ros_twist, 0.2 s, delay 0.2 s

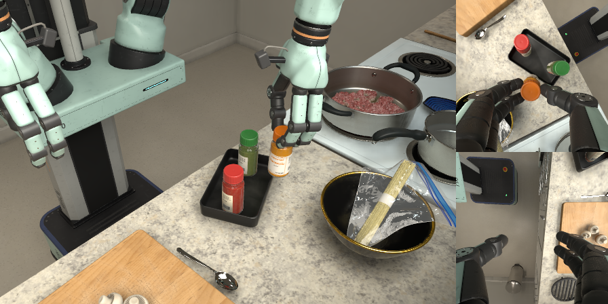R 491 -328 219, 0 0 -100, 100 -2 0, 91, tips 0 -58 176, 15 56 178, -15 56 178. L 728 35 162, -6 -13 -99, -89 46 0, 28, tips 0 26 176, 15 -25 178, -15 -25 178. Camera 1070 -474 597, -54 56 -63, 72 69 1

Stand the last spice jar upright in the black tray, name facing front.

right_twist: {linear: {x: 0.000, y: 0.000, z: 0.000}, angular: {x: 0.00, y: 0.00, z: 0.00}}
right_gripper: {position: 0.092}
right_thumb: {thumb_x: 0.000, thumb_y: 0.000, thumb_z: 0.000}
right_index: {index_x: 0.000, index_y: 0.000, index_z: 0.000}
right_middle: {middle_x: 0.000, middle_y: 0.000, middle_z: 0.000}
left_twist: {linear: {x: -0.043, y: -0.055, z: -0.001}, angular: {x: 0.00, y: -0.01, z: -1.43}}
left_gripper: {position: 0.013}
left_thumb: {thumb_x: 0.000, thumb_y: 0.000, thumb_z: 0.000}
left_index: {index_x: 0.000, index_y: 0.000, index_z: 0.000}
left_middle: {middle_x: 0.000, middle_y: 0.000, middle_z: 0.000}
